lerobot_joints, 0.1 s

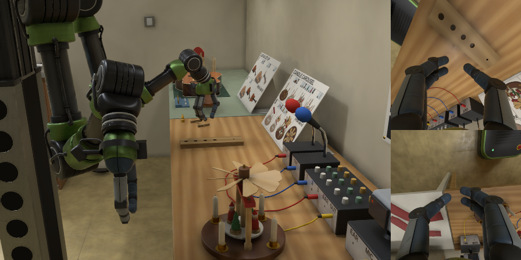R joints 54 1 135 -22 -102 -156, 263 -541 213, 0 0 -100, 0 100 0, 16, tips 0 -17 146, 12 16 146, -12 16 147. L joints 10 1 120 -13 -84 -157, 498 312 137, 3 -6 -100, 81 58 -1, 28, tips 0 23 146, 12 -22 147, -12 -22 147. Torso joints 626. Base. Camera 353 -1191 576, 6 95 -31, 100 -7 -2
{"right_j1.pos": 54.0, "right_j2.pos": 1.2, "right_j3.pos": 135.4, "right_j4.pos": -22.4, "right_j5.pos": -101.5, "right_j6.pos": -155.7, "right_grip.pos": 13, "right_thumb_x.pos": 0.0, "right_thumb_y.pos": -17.4, "right_thumb_z.pos": 145.5, "right_index_x.pos": 11.5, "right_index_y.pos": 16.1, "right_index_z.pos": 146.4, "right_middle_x.pos": -11.5, "right_middle_y.pos": 16.2, "right_middle_z.pos": 146.5, "left_j1.pos": 10.2, "left_j2.pos": 1.4, "left_j3.pos": 120.1, "left_j4.pos": -13.3, "left_j5.pos": -83.9, "left_j6.pos": -156.5, "left_grip.pos": 22, "left_thumb_x.pos": 0.0, "left_thumb_y.pos": 23.2, "left_thumb_z.pos": 145.7, "left_index_x.pos": 11.5, "left_index_y.pos": -21.5, "left_index_z.pos": 147.0, "left_middle_x.pos": -11.5, "left_middle_y.pos": -21.8, "left_middle_z.pos": 146.6, "t1.pos": 626.4, "forward.pos": 0.0, "left.pos": 0.0, "turn_left.pos": 0.0}

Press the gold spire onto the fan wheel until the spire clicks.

{"right_j1.pos": 54.0, "right_j2.pos": 1.2, "right_j3.pos": 135.4, "right_j4.pos": -22.5, "right_j5.pos": -101.5, "right_j6.pos": -155.7, "right_grip.pos": 13, "right_thumb_x.pos": 0.0, "right_thumb_y.pos": -17.8, "right_thumb_z.pos": 145.6, "right_index_x.pos": 11.5, "right_index_y.pos": 16.7, "right_index_z.pos": 146.9, "right_middle_x.pos": -11.5, "right_middle_y.pos": 15.9, "right_middle_z.pos": 146.4, "left_j1.pos": 19.5, "left_j2.pos": 1.8, "left_j3.pos": 117.8, "left_j4.pos": -12.7, "left_j5.pos": -81.8, "left_j6.pos": -158.7, "left_grip.pos": 22, "left_thumb_x.pos": 0.0, "left_thumb_y.pos": 23.2, "left_thumb_z.pos": 145.7, "left_index_x.pos": 11.5, "left_index_y.pos": -21.4, "left_index_z.pos": 147.1, "left_middle_x.pos": -11.5, "left_middle_y.pos": -21.7, "left_middle_z.pos": 146.6, "t1.pos": 626.4, "forward.pos": 0.0, "left.pos": 0.1, "turn_left.pos": 0.0}
